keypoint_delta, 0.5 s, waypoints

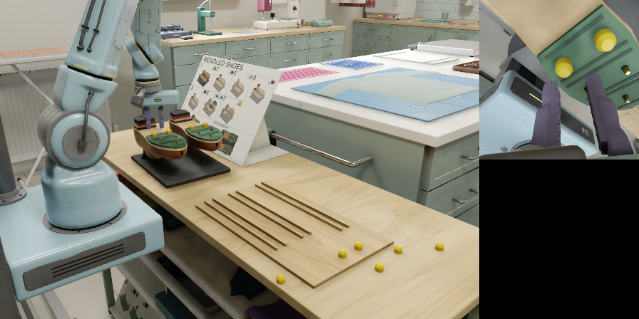R -241 345 1129, 0 100 -1, 99 0 12, 22. Base. Camera 1258, 0 37 93, 100 1 0

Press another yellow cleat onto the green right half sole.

R615478402499500499499500499 B500500500
